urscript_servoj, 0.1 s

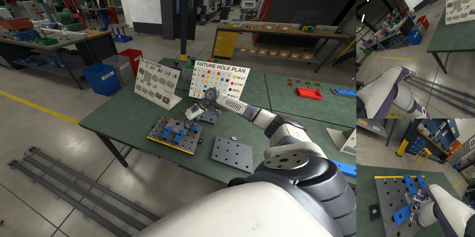R joints 32 61 -37 91 101 -71 -69, 500 -324 942, 4 3 -100, 18 98 4, 17, tips 16 32 123, 24 63 125, 6 63 125, -10 42 56, -22 42 51. L joints -9 74 46 119 80 -94 18, 411 464 1216, 0 0 -100, -100 0 0, 96, tips 15 12 123, 21 -106 124, 4 -106 125, -13 -107 122, -28 -104 102. Torso joints 785. Base. Head -28 47. Camera 119 -37 1497, 61 -32 -73, -47 -88 0
servoj([0.5641, 1.0590, -0.6467, 1.5833, 1.7559, -1.2327, -1.2059]) # right
rq_move(211) # right
set_thumb([0.016, 0.032, 0.123]) # right
set_index([0.024, 0.063, 0.125]) # right
set_middle([0.006, 0.063, 0.125]) # right
set_ring([-0.010, 0.042, 0.056]) # right
set_little([-0.022, 0.042, 0.051]) # right
servoj([-0.1499, 1.2998, 0.7972, 2.0779, 1.3975, -1.6470, 0.3058]) # left
rq_move(0) # left
set_thumb([0.015, 0.012, 0.123]) # left
set_index([0.021, -0.106, 0.124]) # left
set_middle([0.004, -0.106, 0.125]) # left
set_ring([-0.013, -0.107, 0.122]) # left
set_little([-0.028, -0.104, 0.102]) # left
set_torso([0.785])
set_base([0.000, 0.000, 0.0000])
set_head([-0.4850, 0.8126])

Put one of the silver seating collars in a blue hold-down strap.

servoj([0.5633, 1.0533, -0.6499, 1.5732, 1.7537, -1.2330, -1.2116]) # right
rq_move(250) # right
set_thumb([0.016, 0.042, 0.120]) # right
set_index([0.023, 0.058, 0.124]) # right
set_middle([0.006, 0.057, 0.123]) # right
set_ring([-0.011, 0.042, 0.056]) # right
set_little([-0.021, 0.042, 0.051]) # right
servoj([-0.1501, 1.3047, 0.7925, 2.0762, 1.3985, -1.6427, 0.3085]) # left
set_base([0.000, 0.000, -0.0001])
